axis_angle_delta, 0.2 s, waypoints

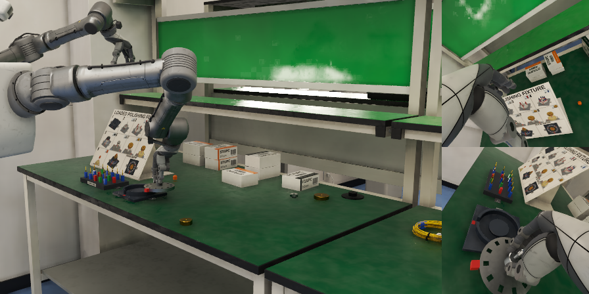R 499 -321 77, -8 7 -99, 65 76 0, 15, tips 16 34 134, 25 63 135, 7 66 135, -11 47 60. L 675 -29 478, 0 0 -100, -100 0 0, 104, tips 9 10 133, 25 -112 135, 6 -113 135, -11 -113 131. Base. Camera -944 -1373 515, 86 47 -18, 48 -88 0

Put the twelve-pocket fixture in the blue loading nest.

right position: 0.9 5.2 0.4; rotation: 0.13 -0.20 -0.97 4.1; gripper: 0.0; thumb: 0.0 2.5 -1.0; index: -0.2 -1.1 -0.4; middle: -0.1 -1.4 -0.7; ring: 0.0 0.0 0.0
left position: -0.1 -0.1 0.0; rotation: -0.53 -0.85 -0.09 0.1
base: 0.0 0.0 0.0
